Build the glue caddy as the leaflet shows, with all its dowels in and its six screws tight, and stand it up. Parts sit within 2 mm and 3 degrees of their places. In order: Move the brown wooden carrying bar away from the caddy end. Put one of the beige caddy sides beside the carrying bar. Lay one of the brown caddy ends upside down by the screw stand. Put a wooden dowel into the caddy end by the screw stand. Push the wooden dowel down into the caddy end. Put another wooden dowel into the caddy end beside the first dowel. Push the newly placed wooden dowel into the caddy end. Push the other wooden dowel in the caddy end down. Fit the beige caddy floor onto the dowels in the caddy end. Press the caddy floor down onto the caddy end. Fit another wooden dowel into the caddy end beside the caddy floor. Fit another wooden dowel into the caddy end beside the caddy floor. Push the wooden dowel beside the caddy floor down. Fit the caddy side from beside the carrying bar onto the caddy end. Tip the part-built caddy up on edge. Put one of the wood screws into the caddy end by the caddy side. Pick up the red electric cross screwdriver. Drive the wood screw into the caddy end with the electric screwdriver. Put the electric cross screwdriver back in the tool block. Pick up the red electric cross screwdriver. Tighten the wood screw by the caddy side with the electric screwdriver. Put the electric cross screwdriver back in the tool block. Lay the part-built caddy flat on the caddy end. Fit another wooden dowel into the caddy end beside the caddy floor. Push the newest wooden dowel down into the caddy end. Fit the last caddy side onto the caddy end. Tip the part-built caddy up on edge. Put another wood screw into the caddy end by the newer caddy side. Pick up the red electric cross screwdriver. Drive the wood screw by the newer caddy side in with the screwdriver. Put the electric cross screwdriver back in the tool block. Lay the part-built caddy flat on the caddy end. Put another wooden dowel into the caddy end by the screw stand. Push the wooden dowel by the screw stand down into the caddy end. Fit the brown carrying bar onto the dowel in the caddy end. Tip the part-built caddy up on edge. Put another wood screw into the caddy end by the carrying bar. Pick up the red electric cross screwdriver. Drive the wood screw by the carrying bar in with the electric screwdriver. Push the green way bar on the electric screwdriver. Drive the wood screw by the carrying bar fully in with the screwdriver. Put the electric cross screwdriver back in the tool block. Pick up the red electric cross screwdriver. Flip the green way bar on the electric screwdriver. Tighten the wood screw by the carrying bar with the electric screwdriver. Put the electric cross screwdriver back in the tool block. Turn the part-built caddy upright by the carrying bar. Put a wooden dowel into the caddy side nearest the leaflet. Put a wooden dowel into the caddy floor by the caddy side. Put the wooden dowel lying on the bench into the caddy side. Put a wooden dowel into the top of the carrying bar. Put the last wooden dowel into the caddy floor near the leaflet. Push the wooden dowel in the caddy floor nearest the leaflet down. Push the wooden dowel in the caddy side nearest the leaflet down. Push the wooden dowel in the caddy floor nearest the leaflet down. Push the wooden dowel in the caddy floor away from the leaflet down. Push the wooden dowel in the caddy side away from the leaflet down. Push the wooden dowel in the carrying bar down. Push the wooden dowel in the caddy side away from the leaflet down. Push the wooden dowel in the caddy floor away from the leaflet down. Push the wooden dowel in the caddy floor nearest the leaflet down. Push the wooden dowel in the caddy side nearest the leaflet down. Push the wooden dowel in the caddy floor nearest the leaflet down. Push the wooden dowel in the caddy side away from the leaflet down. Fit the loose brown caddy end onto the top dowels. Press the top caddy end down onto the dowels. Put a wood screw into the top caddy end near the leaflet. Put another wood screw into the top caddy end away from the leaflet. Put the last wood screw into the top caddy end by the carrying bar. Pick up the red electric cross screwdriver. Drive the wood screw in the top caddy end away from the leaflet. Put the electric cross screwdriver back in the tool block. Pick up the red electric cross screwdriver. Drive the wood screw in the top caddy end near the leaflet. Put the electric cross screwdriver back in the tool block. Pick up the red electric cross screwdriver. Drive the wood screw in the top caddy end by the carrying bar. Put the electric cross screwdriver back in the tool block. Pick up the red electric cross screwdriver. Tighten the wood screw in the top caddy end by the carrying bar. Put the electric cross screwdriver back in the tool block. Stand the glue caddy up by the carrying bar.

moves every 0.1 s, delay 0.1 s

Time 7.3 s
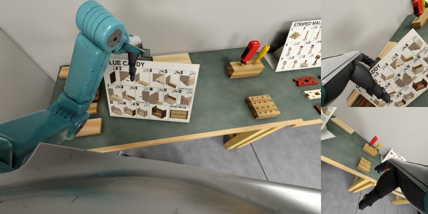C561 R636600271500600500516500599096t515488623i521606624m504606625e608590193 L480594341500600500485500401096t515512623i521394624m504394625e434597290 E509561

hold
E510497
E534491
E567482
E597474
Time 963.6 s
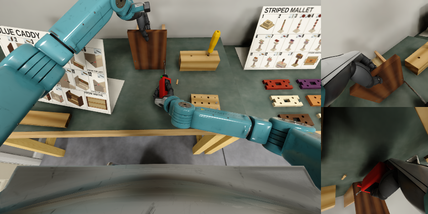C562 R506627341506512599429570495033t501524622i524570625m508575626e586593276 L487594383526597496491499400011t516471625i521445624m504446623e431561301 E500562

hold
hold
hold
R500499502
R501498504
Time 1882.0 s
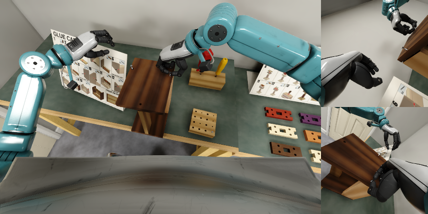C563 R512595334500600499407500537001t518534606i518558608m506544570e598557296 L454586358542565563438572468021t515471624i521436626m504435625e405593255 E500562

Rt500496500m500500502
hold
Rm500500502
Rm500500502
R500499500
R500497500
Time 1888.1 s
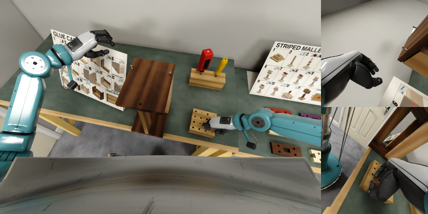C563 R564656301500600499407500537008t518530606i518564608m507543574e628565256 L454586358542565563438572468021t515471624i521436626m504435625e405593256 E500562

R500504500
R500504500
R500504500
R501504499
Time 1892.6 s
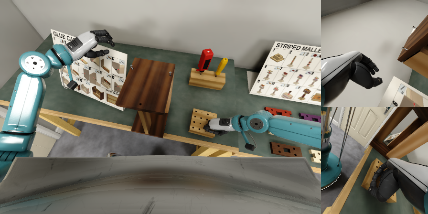C564 R564659301500600500407500537000t518535606i520552607m507544564e627566256 L454586358542565563438572468021t515471624i521436626m504435625e405593255 E500562

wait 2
R501501498
R501499498
R500498498
R500496500
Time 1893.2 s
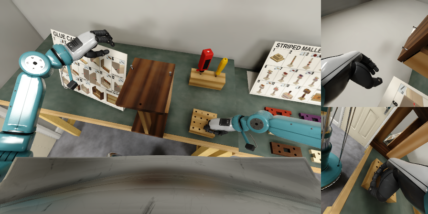C564 R564659300500600499407500537000t518535606i520552607m507545563e627566255 L454586358542565563438572468021t515471624i521436626m504435625e405593255 E500562

R500494500t501501499i500498499m500500501
R501494500t500500499m500499503
R501494500m500499504
R500493501t500501499
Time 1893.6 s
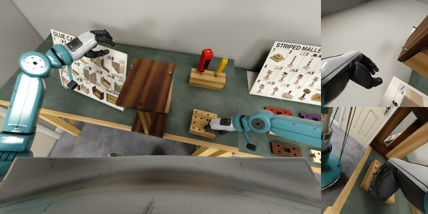C564 R564657300500600499407500537000t518535606i519552607m507544565e628564255 L454585358542565563438572468021t515471624i521436626m504435625e405593255 E500562

hold
hold
hold
R500498500
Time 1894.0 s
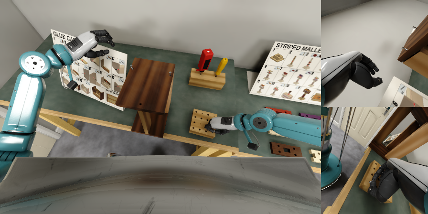C563 R564655300500600499407500537000t518535606i519552607m507544567e628564255 L454586358542565563438572468021t515471624i521436626m504435625e405593256 E500562

R500497500
hold
Rt500502499i500498499m500500501
hold
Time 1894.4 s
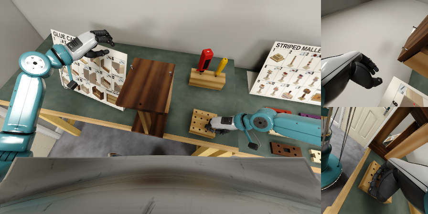C563 R564654300500600499407500537000t518535606i520552607m507544567e629563255 L454585358542565563438572468021t515471624i521436626m504435625e405593256 E500562

hold
R499498500
R499495501
R500493501
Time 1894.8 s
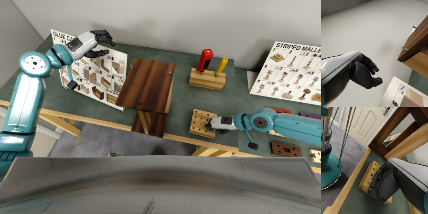C564 R564654300500600499407500537000t518535606i519551607m507544567e629563255 L454586358542565563438572468021t515471624i521436626m504435625e405593255 E500562

R500493500
R500493499
R500492499
R500492500
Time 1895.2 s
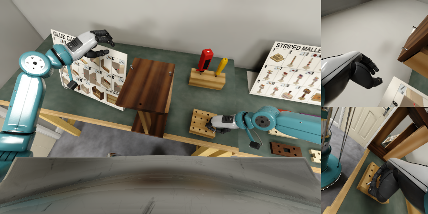C563 R564651301500600500407500537000t518535606i519551607m507544567e630562254 L454586358542565563438572468021t515471624i521436626m504435625e405593256 E500562

R500493501
R500495501
hold
R500500500
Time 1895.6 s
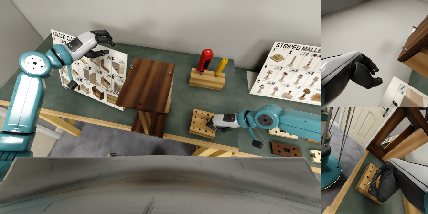C563 R564648301500600500407500537000t518535606i519551607m507544567e630560254 L454586358542565563438572468021t515471624i521436626m504435625e405593256 E500562

hold
R499499500
R497495502 L500500498
R493490506 L499500496
R490485511 L499499493
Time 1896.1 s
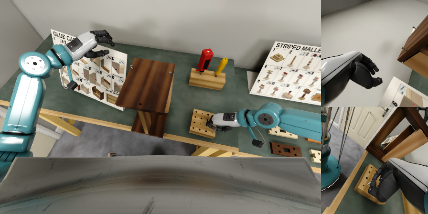C564 R563647301500600499407500537000t518535606i519551607m507544567e630560254 L454585357542565563438572468021t515471624i521436626m504435625e405593255 E500562

R487480514 L499498491
R486478516 L498499490
R486478517 L498500490
R485478515 L500500490
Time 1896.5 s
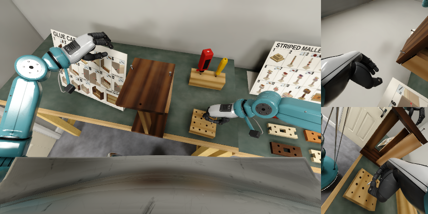C563 R557637308500600499407500537000t518535606i519551607m507544567e629560259 L454585353542565563438572467021t515471624i521436626m504435625e403593251 E500562

R485479513 L500499490
R486479513 L500499489
R486477515e495496515 L500499489
R486477515 L500500490
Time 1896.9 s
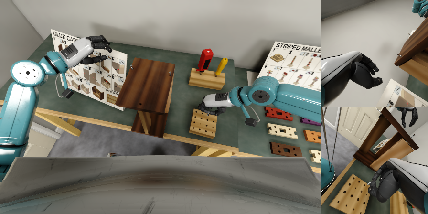C563 R552629314500600499407500537000t518535606i519551607m507544567e627560262 L454585349542565563438572467021t515471624i521436626m504435625e402594248 E500562

R486478515 L500500490
R485477513 L499499490
R485476512 L498500491
R486476510500499500500 L499500491
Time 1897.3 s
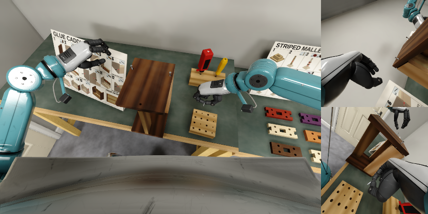C564 R544618320500600499407500537000t518535606i519551607m507544567e623559271 L453585344542565563438572468021t515471624i521436626m504435625e400594243 E500562

R487476509 L500500490
R488474507500498500500 L499500489
R490472504500498500500 L499500489
R490472503500498500500 L499499490
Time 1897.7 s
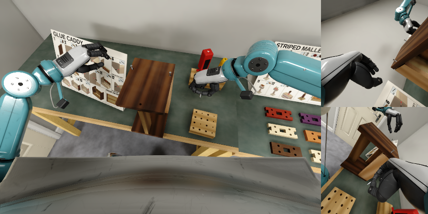C564 R540608323500600499406501535000t518535606i519551607m507544567e621558275 L453585340542565563438572467021t515471624i521436626m504435625e400593239 E500562

R489473504500498500500 L499499490
R489473504500498500500 L499499490
R489472502500498500500 L499500490
R488472503500498500500 L499499489
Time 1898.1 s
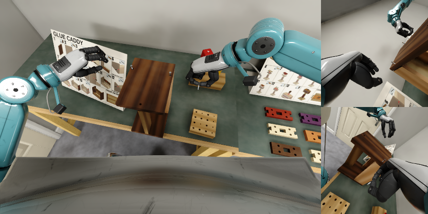C564 R535594324500600500405501532000t518535606i519551607m507544567e618554281 L452584335542565563438572468021t515471624i521436626m504435625e399593234 E500562

R488473503500498500500 L499499490
R487475502500498500500 L499500492
R485479498500498501500 L498500494
R482485495 L499500496
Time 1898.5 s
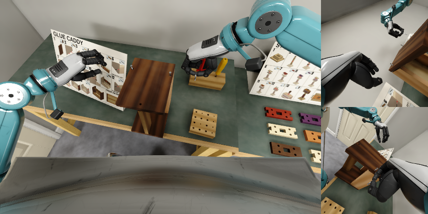C563 R529584325500600500404500529000t518535606i519551607m507544567e614551287 L452584331542565563438572467021t515471624i521436626m504435625e398592230 E500562

R480490492500499500500e489494512 L500500497
R478496488
R475500485500499500500
R474502483500498500500
